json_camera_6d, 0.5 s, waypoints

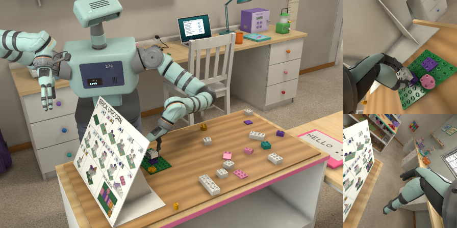R -407 -43 1159, 4 91 42, 14 41 -90, 81, tips 13 -10 103, 18 89 104, 3 89 105. L -75 154 1346, -1 90 44, 84 -23 49, 28, tips 13 -18 104, 20 -58 105, 6 -58 105. Base. Camera 797, -4 -89 -45
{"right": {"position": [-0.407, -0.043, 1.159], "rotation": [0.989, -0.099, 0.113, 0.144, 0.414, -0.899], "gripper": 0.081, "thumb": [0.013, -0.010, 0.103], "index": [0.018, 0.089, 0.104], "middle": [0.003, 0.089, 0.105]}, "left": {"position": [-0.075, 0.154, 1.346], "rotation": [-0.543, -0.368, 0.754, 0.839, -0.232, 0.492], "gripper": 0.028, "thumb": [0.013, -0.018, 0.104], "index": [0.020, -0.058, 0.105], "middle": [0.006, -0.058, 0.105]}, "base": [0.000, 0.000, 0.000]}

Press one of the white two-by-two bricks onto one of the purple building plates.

{"right": {"position": [-0.408, -0.042, 1.159], "rotation": [0.989, -0.098, 0.113, 0.144, 0.414, -0.899], "gripper": 0.081, "thumb": [0.013, -0.010, 0.103], "index": [0.018, 0.089, 0.104], "middle": [0.003, 0.089, 0.105]}, "left": {"position": [-0.075, 0.172, 1.355], "rotation": [-0.530, -0.364, 0.766, 0.848, -0.221, 0.482], "gripper": 0.013, "thumb": [0.013, -0.024, 0.103], "index": [0.020, -0.055, 0.105], "middle": [0.005, -0.055, 0.104]}, "base": [0.000, 0.000, 0.000]}
